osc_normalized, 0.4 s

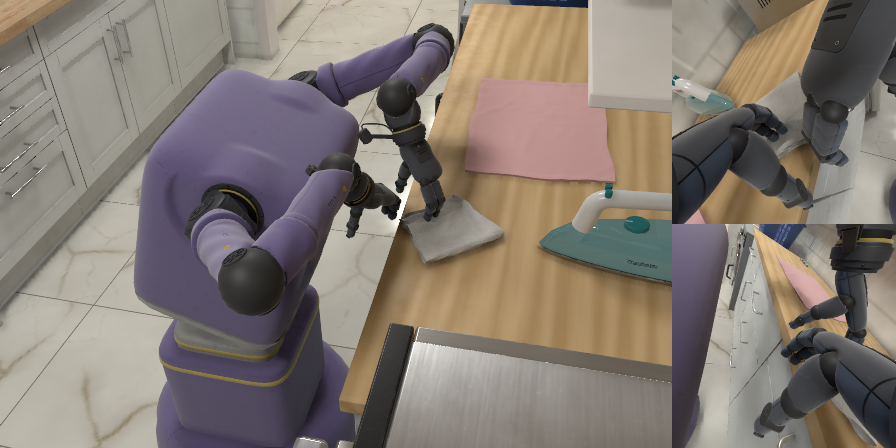R 380 -104 914, -11 8 -99, 59 80 0, 80, tips 17 -8 105, 26 88 107, 7 88 107. L 456 -40 930, -11 9 -99, -79 59 14, 75, tips 17 5 106, 26 -86 107, 7 -86 107. Camera 656 -1144 1730, -25 76 -61, 96 27 -6

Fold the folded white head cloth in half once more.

[0.000, 0.000, 0.000, 0.000, 0.000, 0.000, -0.93, 0.000, 0.000, 0.000, 0.000, 0.000, 0.000, 0.000, 0.000, 0.000, 0.004, 0.000, -0.014, 0.000, 0.000, 0.000, -0.83, 0.000, 0.000, 0.000, 0.000, 0.000, 0.000, 0.000, 0.000, 0.000]
